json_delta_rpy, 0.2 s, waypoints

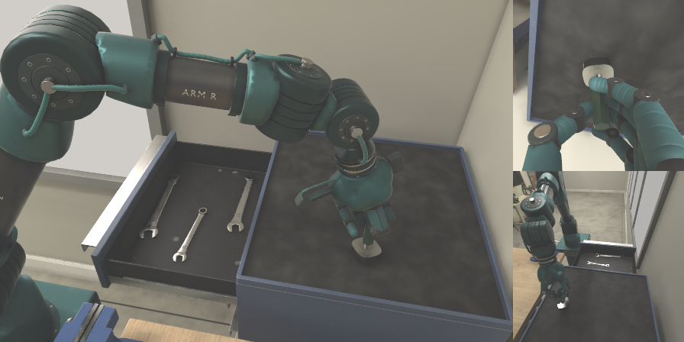R 225 -650 211, 15 -30 -94, 90 44 0, 10, tips 0 -15 143, 35 -2 142, 12 14 147, -12 14 147, -35 -2 142. Camera -331 -555 746, 77 15 -63, 20 -98 1

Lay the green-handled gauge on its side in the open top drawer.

{"arm": {"position": {"x": 16.7, "y": 24.2, "z": 43.5}, "rotation": {"roll": -0.1, "pitch": 0.2, "yaw": 0.5}, "grip": 0.00, "thumb": {"thumb_x": 0.0, "thumb_y": 22.8, "thumb_z": -12.0}, "index": {"index_x": 0.0, "index_y": -0.3, "index_z": -0.2}, "middle": {"middle_x": 0.0, "middle_y": -16.8, "middle_z": -6.7}, "ring": {"ring_x": 0.0, "ring_y": -17.0, "ring_z": -6.6}, "little": {"little_x": 0.0, "little_y": -0.3, "little_z": -0.2}}}
